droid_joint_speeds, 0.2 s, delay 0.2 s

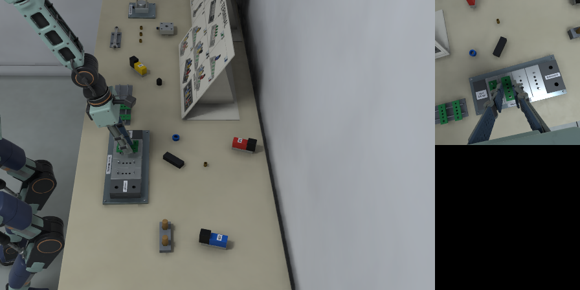R joints 42 24 16 131 -18 8 5, 431 -185 75, 30 -8 -95, -26 -97 0, 23. Torso joints 330. Camera 274 -1237 1157, 27 65 -71, 94 -32 7

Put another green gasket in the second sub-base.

[-0.09, 0.06, -0.10, 0.03, -0.03, -0.10, 0.03, 0.89, 0.000]
